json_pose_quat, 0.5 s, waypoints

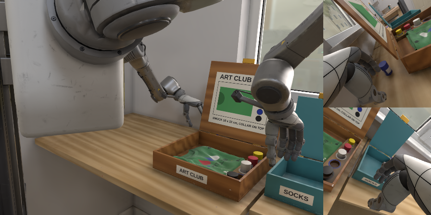R 542 -71 177, 0 0 -100, 95 30 0, 49, tips 13 18 134, 25 84 135, 7 83 135, -11 84 131. L 662 532 78, 15 -26 -95, -62 72 -29, 51, tips 13 -17 134, 25 -84 135, 7 -84 136, -11 -85 132. Base. Camera -4 -558 471, 39 89 -25, 92 -40 2
{"right": {"position": [0.542, -0.071, 0.177], "rotation": [0.001, 0.591, 0.807, -0.001], "gripper": 0.049, "thumb": [0.013, 0.018, 0.134], "index": [0.025, 0.084, 0.135], "middle": [0.007, 0.083, 0.135], "ring": [-0.011, 0.084, 0.131]}, "left": {"position": [0.662, 0.532, 0.078], "rotation": [0.025, -0.340, 0.928, -0.149], "gripper": 0.051, "thumb": [0.013, -0.017, 0.134], "index": [0.025, -0.084, 0.135], "middle": [0.007, -0.084, 0.136], "ring": [-0.011, -0.085, 0.132]}, "base": [0.000, 0.000, 0.000]}

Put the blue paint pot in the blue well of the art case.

{"right": {"position": [0.542, -0.070, 0.177]}, "left": {"position": [0.706, 0.454, 0.063], "rotation": [0.026, -0.337, 0.929, -0.149], "middle": [0.006, -0.084, 0.136], "ring": [-0.011, -0.084, 0.131]}}
